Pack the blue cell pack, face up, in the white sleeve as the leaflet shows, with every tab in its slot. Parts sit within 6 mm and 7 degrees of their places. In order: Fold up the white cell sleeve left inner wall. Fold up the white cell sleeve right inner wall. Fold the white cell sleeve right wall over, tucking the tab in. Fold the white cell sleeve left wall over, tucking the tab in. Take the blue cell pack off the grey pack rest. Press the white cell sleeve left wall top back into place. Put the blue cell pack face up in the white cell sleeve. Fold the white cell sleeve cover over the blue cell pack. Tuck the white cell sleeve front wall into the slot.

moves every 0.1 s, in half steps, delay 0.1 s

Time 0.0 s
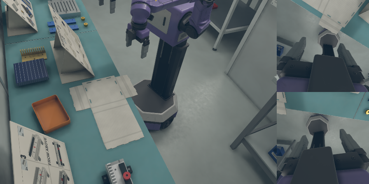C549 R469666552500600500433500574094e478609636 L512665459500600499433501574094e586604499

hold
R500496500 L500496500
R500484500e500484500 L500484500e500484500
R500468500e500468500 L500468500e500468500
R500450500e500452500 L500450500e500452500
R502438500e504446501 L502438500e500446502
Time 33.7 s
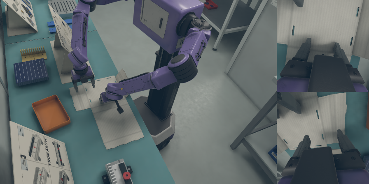C549 R450727451506600502408506461079e446643528 L478738443479586546591501540066e553638405

hold
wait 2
R491506494
R485510493
R479514490e506518491
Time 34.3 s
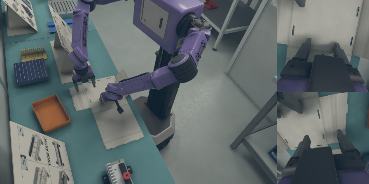C549 R450727451506600503408506461079e446643528 L478738443479586546591501540066e553638405

R475518489e506526491
R472522487e510524492
R472526487
R474528487
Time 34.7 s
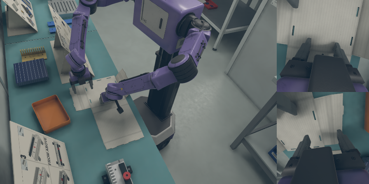C549 R446730449506600503408507461079e448647526 L478738443479586546591501540066e553638405

R474530487
R477532490
R481532491
R485532493
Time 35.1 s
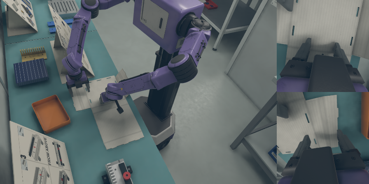C549 R442734447506600503408507461079e450650523 L478738443479586546591501540066e553638405

R485530491
R487528494
R491524494
R494516497
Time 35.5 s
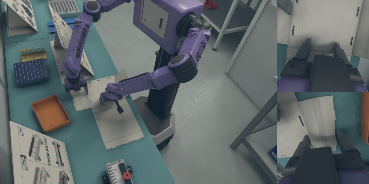C549 R440739446506600503408507461079e453654521 L478738443479586546591501540066e553638405

hold
hold
hold
hold
R498502498
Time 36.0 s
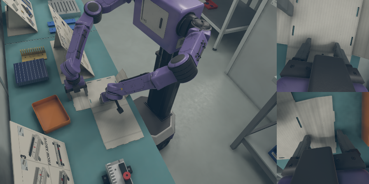C549 R440740446506600503408506461079e453655520 L478738443479586546591501540066e553638405

R502504498
R504506501
R504506501
R504504501
R504504501
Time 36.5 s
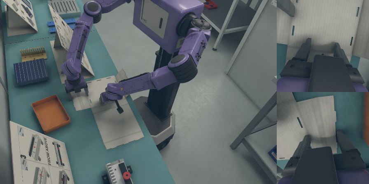C549 R440741446506600502408506461079e453655521 L478738443479586546591501540066e553638405

R504504501500500498500
hold
R502504500
R502504500
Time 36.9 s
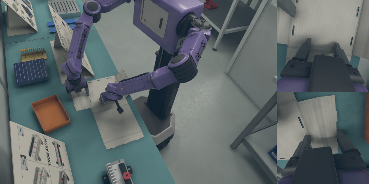C549 R441741447506600502408506461079e453655521 L478738443479586546591501540066e553638405

R502504500
hold
hold
R504504501 L500514500
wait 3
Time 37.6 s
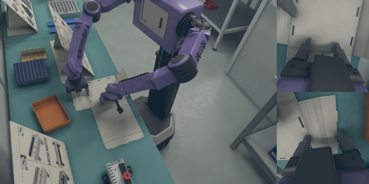C549 R441741447505600502408506461080e452654522 L478738443479586546591501540066e553638405

hold
hold
R504506501
hold
R504508501
hold
hold
hold
R506508501 L500516500
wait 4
R504506501
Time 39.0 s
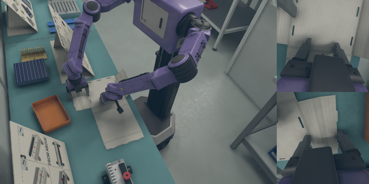C549 R441741447505600502408505460080e452654522 L478738443479586546591501540066e553638405

R504504501
hold
R506502501 L500514500
hold
R504500501
hold
R504498501
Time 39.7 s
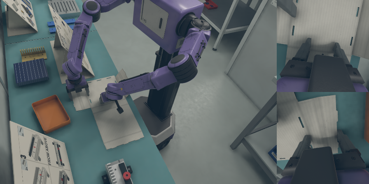C549 R441741447505600502408506460080e452654522 L478738443479586546591501540066e553638405

hold
R504498501
R504498501
R504498501
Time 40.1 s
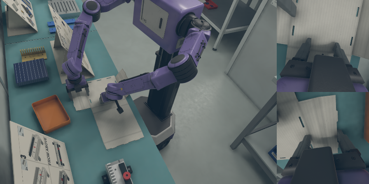C549 R441740447505600502408506460080e452654522 L478738443479586546591501540066e553638405

R504498501
R504498501
R504496501
hold
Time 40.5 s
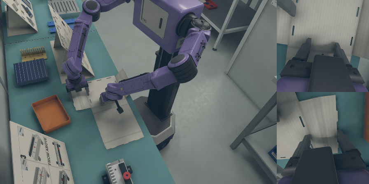C549 R441740447505600502408506460080e452653522 L478738443479586546592501540066e553638405

R502498500
hold
hold
hold
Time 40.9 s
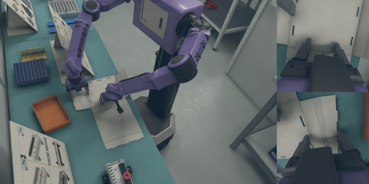C549 R441739447506600502408506460080e451653522 L478738443479586546592501540066e553638405

R504500501
R504498501
hold
R504498499
R504498499
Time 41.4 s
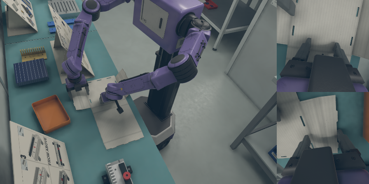C549 R441739447506600502408506461080e451653522 L478738443479586546592501540066e553638405

R504496501
hold
R504498501
R504498501
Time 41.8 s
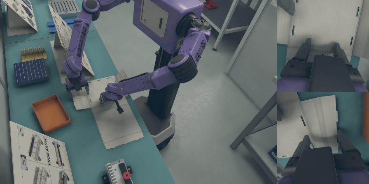C549 R441738447506600502408506461080e451652522 L478738443479586546592501540066e553638405

hold
R504498501
R504498501
R504496499
